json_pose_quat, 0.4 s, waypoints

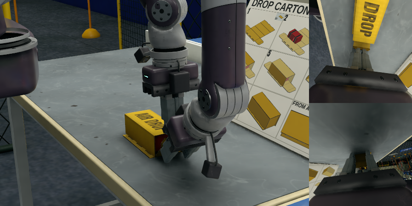R 376 -180 24, 3 72 -69, -100 5 0, 32. L 376 -170 68, 0 -6 -100, 100 -5 0, 5. Base. Camera -74 -965 416, 44 84 -31, 88 -47 -3
{"right": {"position": [0.376, -0.180, 0.024], "rotation": [0.283, -0.636, 0.665, 0.271], "gripper": 0.032}, "left": {"position": [0.376, -0.170, 0.068], "rotation": [0.022, 0.724, 0.689, -0.020], "gripper": 0.005}, "base": [0.000, 0.000, 0.000]}

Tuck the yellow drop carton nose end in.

{"right": {"position": [0.377, -0.178, 0.026]}, "left": {"position": [0.377, -0.173, 0.068], "rotation": [0.014, 0.724, 0.689, -0.013], "gripper": 0.007}}
